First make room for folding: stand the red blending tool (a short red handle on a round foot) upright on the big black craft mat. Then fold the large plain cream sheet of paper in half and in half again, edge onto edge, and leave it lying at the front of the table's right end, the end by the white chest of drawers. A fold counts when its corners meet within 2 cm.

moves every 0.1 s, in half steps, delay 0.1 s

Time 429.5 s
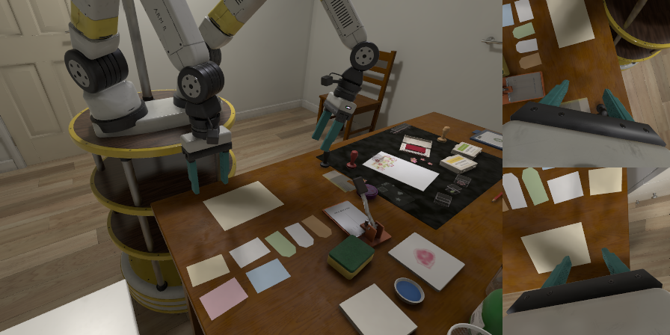C533 R484605392500600500416500446071e442464413 L554597434463592486483508598084e529471480

R560554537 L416500460500456525504
R534572521 L425500462499460523500
R513572509 L442498473498470519500
R502554501 L463498484498482511500
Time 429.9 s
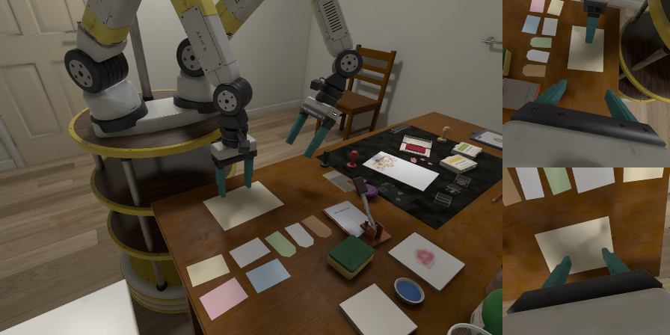C533 R495619399499600500416500446071e456475414 L537597426453584473452502587088e527470480

R498530500 L480498493499490504500
R496510501
hold
hold
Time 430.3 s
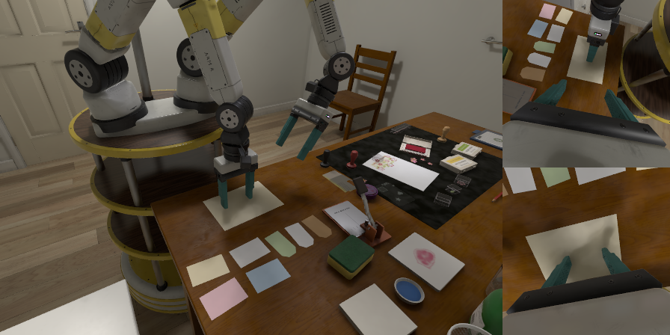C533 R495625399500600500416500446071e459477413 L534597424452582469446500584088e527470481

hold
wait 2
R496500499 L496498499
hold
R496498499 L496498499
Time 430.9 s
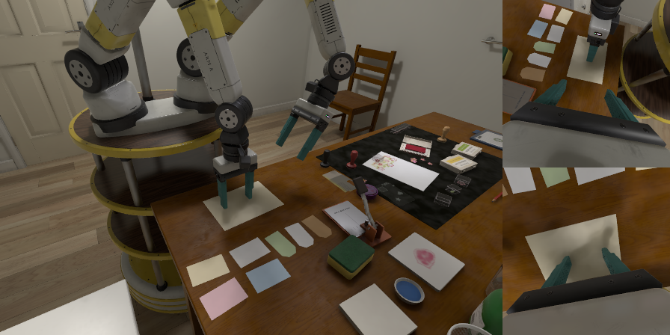C533 R495625399500600500416500446071e459477413 L533597424452582469446500584088e527470480

hold
hold
R498500500
R498504500
R498508500
